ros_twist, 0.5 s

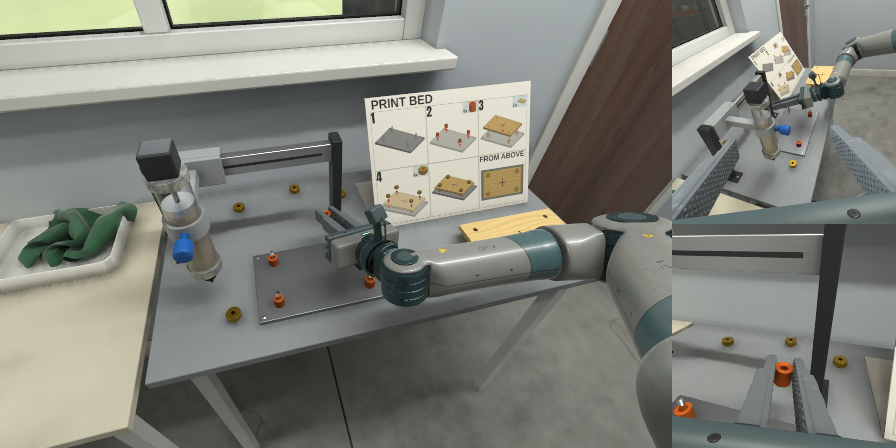R 645 -125 96, 93 27 -27, 24 -96 -13, 19. L 402 311 391, 37 -82 -44, -91 -41 0, 110. Base. Head -14 44. Camera 134 -19 573, 70 -17 -70, -24 -97 0

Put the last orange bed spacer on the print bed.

right_twist: {linear: {x: -0.046, y: -0.091, z: -0.017}, angular: {x: -0.21, y: -0.09, z: 0.42}}
right_gripper: {position: 0.000}
left_twist: {linear: {x: 0.000, y: -0.001, z: 0.000}, angular: {x: 0.00, y: 0.00, z: 0.00}}
left_gripper: {position: 0.110}
cmd_vel: {linear: {x: 0.000, y: 0.000}, angular: {z: 0.000}}
head: {pan: 0.00, tilt: 0.00}
